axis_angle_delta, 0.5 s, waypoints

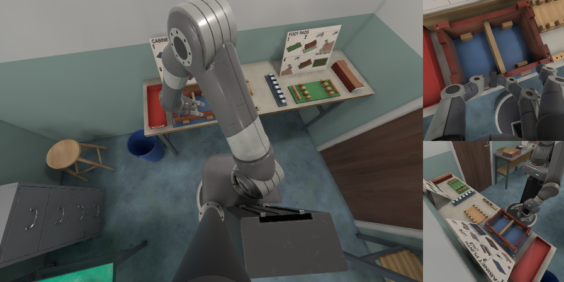R 533 270 154, 46 -15 -87, -23 -97 4, 10, tips 0 -19 175, 30 95 176, 0 14 178, -30 95 176. Base. Camera -3 153 903, 37 -2 -93, -6 -100 0

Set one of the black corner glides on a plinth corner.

position: -1.1 8.9 -0.1; rotation: 0.01 0.00 1.00 19.4; gripper: 0.0; thumb: 0.0 1.3 -0.5; index: 0.0 0.0 0.0; middle: 0.0 -2.0 -0.9; ring: 0.0 0.0 -0.1
base: 0.0 0.0 0.0
